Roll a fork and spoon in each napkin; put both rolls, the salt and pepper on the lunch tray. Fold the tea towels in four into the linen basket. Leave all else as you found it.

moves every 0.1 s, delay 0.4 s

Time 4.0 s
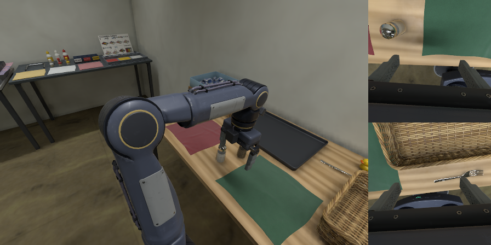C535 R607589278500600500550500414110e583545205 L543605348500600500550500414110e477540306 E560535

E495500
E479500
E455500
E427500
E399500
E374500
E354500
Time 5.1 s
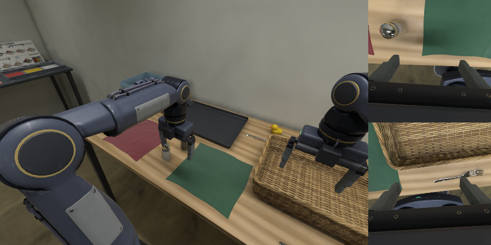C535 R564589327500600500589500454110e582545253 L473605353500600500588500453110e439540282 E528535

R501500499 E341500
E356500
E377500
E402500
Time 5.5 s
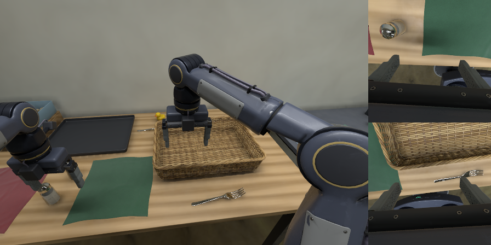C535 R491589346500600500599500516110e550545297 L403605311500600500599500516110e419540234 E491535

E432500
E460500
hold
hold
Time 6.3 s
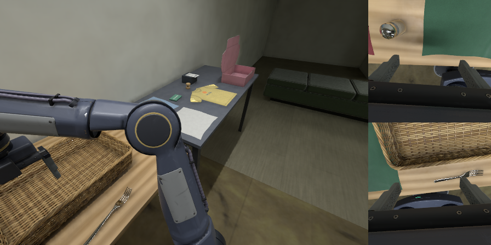C535 R409589304500600500557500582110e486545312 L372605216500600500557500582110e438540174 E445535

E497499
E479490
E449475
E418460
E399451
E402453
E426464
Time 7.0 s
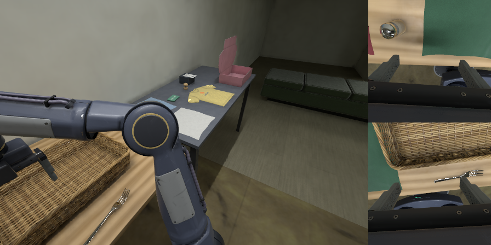C534 R407589301500600500555500583110e484545312 L373606214500600500556500583110e440541173 E444534

hold
hold
hold
hold
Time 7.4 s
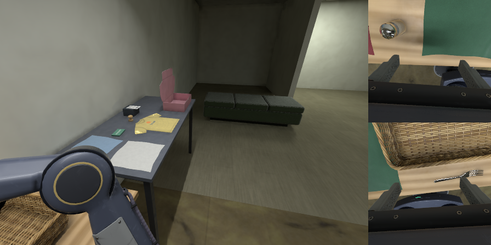C523 R385594256500600500517500599110e451550297 L390610162500600500517500599110e467545152 E420523

hold
hold
hold
E504500
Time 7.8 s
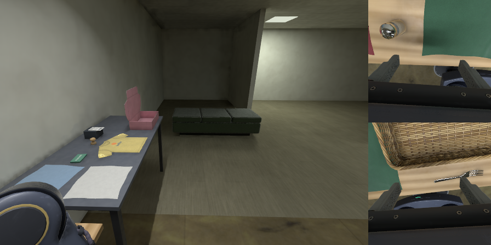C520 R383595244500600500507500600110e444551291 L397612151500600500507500600110e475546149 E414520

E516500
E535500
E558500
E581500
E602500
E623500
E641500
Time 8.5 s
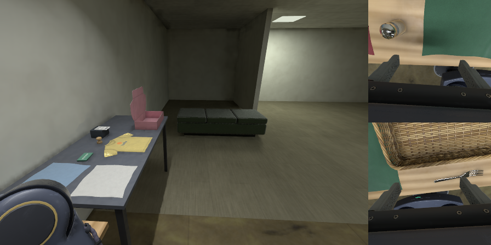C520 R384595251500600500512500599110e448551294 L393612157500600500512500599110e471546150 E417520

E655500
E667500
E677500
E683500
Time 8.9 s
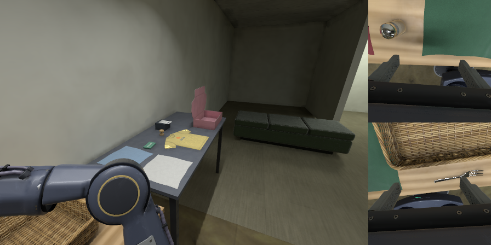C520 R403595294500600500550500587110e478551309 L374611204500600500550500587110e443546168 E440520

E686500
E687500
E682500
E674500
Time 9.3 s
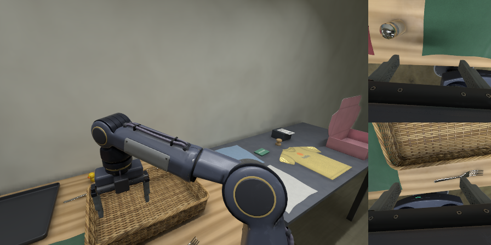C520 R480595343500600500597500525110e544551300 L396611301500600500597500525110e419546226 E486520

E664500
E649500
E631500
E613500
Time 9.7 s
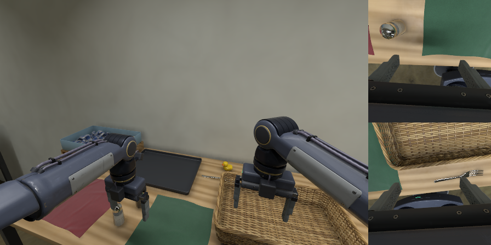C520 R570595322500600500586500448110e583551246 L481611353500600500585500448110e443546284 E531520

E592500
E569500
E544500
hold
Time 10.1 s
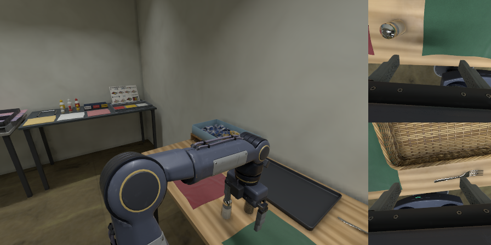C520 R613595261500600500538500407110e579551192 L560611339500600500538500407110e489546307 E568520

hold
hold
hold
hold
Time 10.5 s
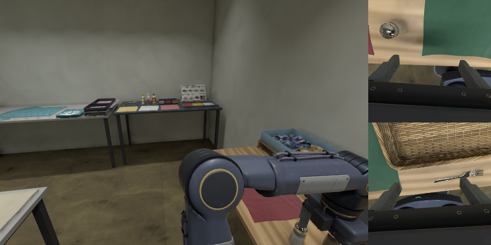C520 R618595227500600500510500400110e566551171 L590611317500600500509500400110e512546307 E585520

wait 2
E493504
E471515
E439531
E405548
E378561
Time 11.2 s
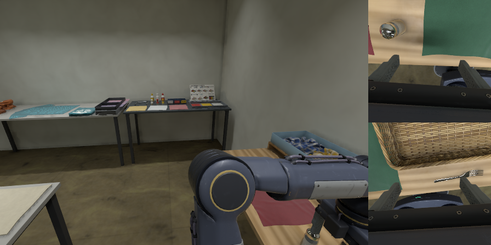C520 R618595226500600500508500400110e565551170 L591611316500600500508500400110e513546307 E586520

E364568
E364568
E379560
E408546
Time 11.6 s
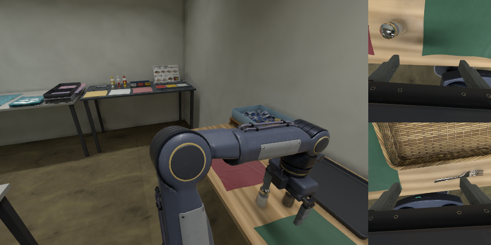C530 R612591265500600500541500409110e580547195 L556607342500600500540500408110e486542307 E566530

E444528
hold
hold
hold
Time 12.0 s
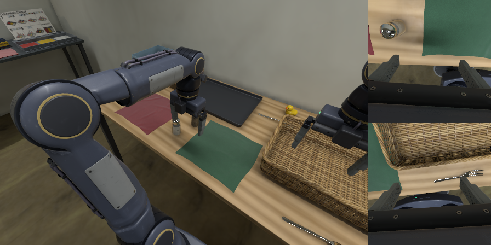C545 R577585320500600500582500442110e584541243 L490602357500600500581500442110e447536291 E535545

hold
hold
hold
hold
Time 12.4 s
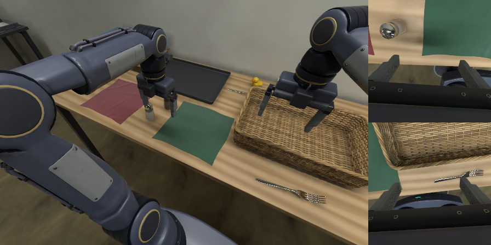C548 R568584327500600500587500450110e583540252 L478601356500600500587500450110e442535287 E530548

L500500499
Re501497499 Le500497501
Re501494499 Le500494501
Re501491499 Le501491501
Re502490499 Le501490501
R500500499e502488499 Le501488502
Re502486498 Le501486502
Re503485498 Le501484503
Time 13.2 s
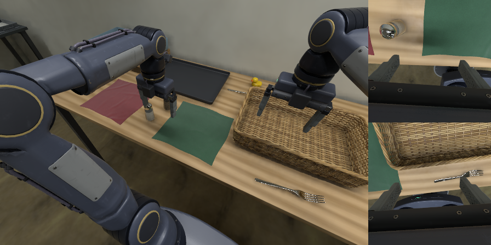C548 R568586327500600500587500450110e583540251 L478602356500600500586500450110e442535287 E530548

R500500498e503483499 L500500498e502483503
Re503482499 Le502481504
Re503481500 L500500499e502480505
Re502480501 Le502479506
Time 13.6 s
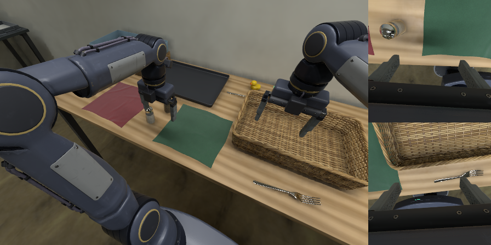C548 R568592327500600500587500450110e584539251 L478608356500600500587500450110e442535288 E530548

Re502480501 Le503479506
Re503480502 Le503479507
Re503481503 Le503479508
Re502481503 Le503480508
